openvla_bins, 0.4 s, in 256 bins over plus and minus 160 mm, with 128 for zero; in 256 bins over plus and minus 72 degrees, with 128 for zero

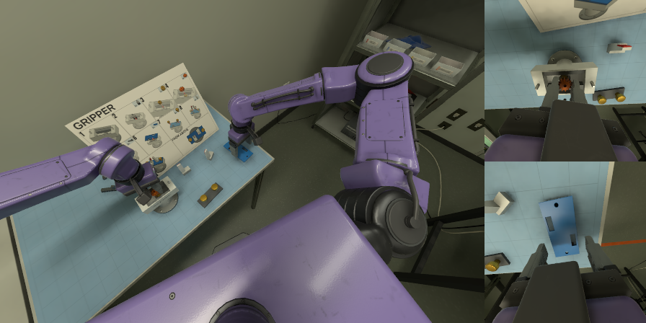R -2 -60 699, 0 50 87, 66 -65 37, 76. L -292 98 557, 0 50 86, 88 -41 24, 26. Camera 627, 0 -50 -87

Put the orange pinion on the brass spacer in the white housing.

128 128 128 128 128 128 206 128 130 131 128 128 128 0
